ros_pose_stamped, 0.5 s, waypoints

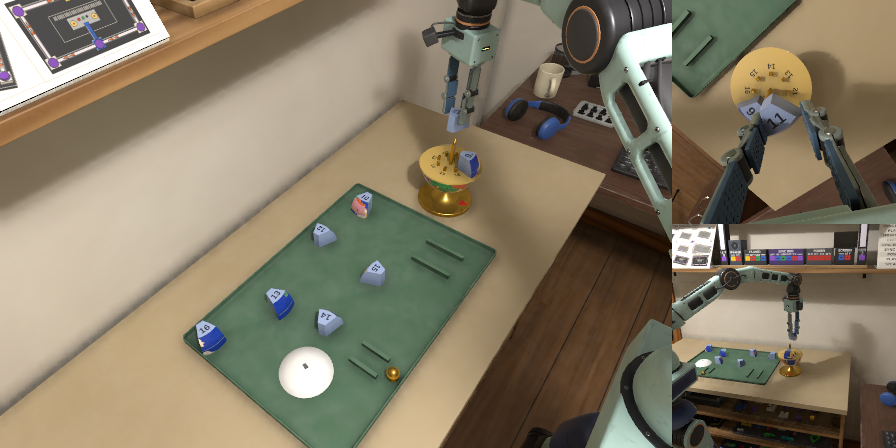R 558 -407 240, 0 1 -100, 91 -41 0, 40. Base. Camera 198 425 791, 45 -53 -72, -78 -63 -3
pose: {position: {x: 0.5582, y: -0.4069, z: 0.2399}, orientation: {x: -0.840, y: -0.543, z: -0.002, w: 0.003}}
gripper: {position: 0.0403}
base: {forward: 0.0000, left: 0.0000, turn_left: 0.000}

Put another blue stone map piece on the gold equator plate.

pose: {position: {x: 0.5502, y: -0.4352, z: 0.1743}, orientation: {x: -0.815, y: -0.579, z: 0.001, w: -0.001}}
gripper: {position: 0.0305}
base: {forward: 0.0001, left: 0.0000, turn_left: 0.001}
